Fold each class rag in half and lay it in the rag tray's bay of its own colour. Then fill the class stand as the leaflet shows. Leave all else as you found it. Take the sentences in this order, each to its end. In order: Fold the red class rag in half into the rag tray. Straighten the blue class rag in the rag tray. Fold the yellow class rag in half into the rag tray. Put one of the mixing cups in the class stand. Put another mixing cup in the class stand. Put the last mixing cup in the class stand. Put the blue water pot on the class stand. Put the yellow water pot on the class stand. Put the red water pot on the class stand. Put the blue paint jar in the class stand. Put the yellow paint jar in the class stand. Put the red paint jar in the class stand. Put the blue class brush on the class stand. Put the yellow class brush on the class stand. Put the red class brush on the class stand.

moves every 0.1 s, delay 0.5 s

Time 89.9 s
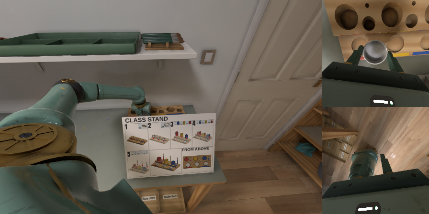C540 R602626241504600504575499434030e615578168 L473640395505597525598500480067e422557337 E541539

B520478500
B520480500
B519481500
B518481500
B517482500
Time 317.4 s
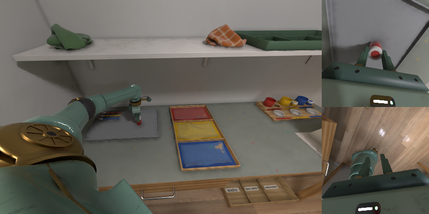C540 R602627241504600504575499434030e613578168 L462646395499600500514500401037e426574334 E541539

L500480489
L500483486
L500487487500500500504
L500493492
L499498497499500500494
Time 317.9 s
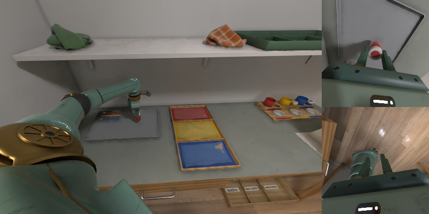C540 R602627241504600504575499434030e613578168 L462634394500600500514500401037e421568334 E541539

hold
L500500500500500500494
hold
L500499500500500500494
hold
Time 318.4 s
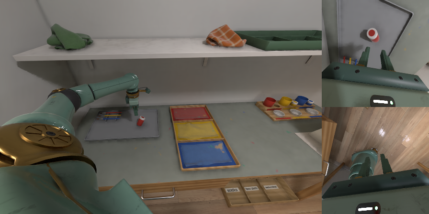C539 R602627241504600504575499434030e613578169 L462627389499600501515501401032e416564333 E541539

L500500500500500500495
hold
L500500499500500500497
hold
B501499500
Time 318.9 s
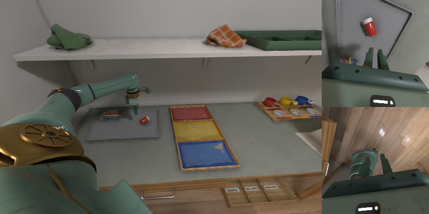C540 R602627241504600504575499434030e613578168 L462627389499600500515500401014e416564333 E541539

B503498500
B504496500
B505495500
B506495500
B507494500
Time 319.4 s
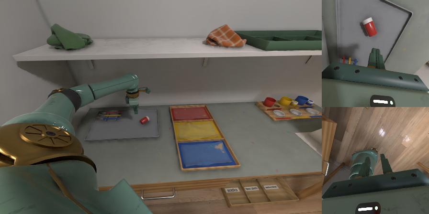C540 R602627241504600504575499434030e613578168 L462628389499600500515500401000e416564333 E541539

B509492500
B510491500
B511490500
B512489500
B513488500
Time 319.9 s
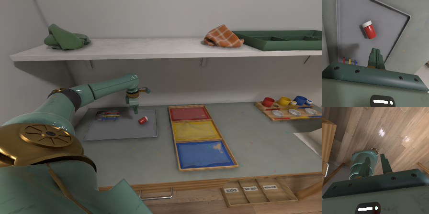C539 R602627241504600504575499434030e613578169 L462627389499600500515500401000e416564333 E541539

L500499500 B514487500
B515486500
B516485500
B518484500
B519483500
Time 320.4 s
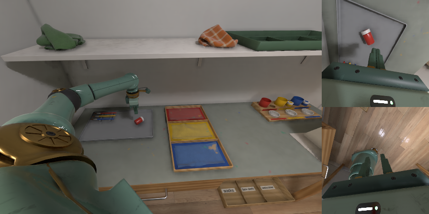C540 R602627241504600504575499434030e613578168 L462628389499600500515500401000e417564333 E541539

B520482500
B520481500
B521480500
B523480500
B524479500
